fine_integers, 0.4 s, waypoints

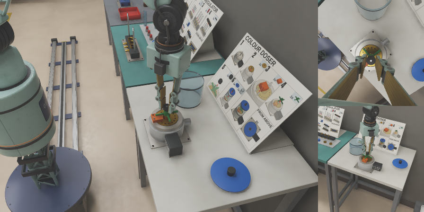R 630 -302 142, 0 0 -100, 68 -73 0, 28. Base. Camera 426 -978 786, 18 71 -68, 97 -24 1
62984,-30206,14248,29222,11489,37,2849,0,0,0

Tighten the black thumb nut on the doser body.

62895,-30183,14342,29554,10616,26,0,1,-2,-2
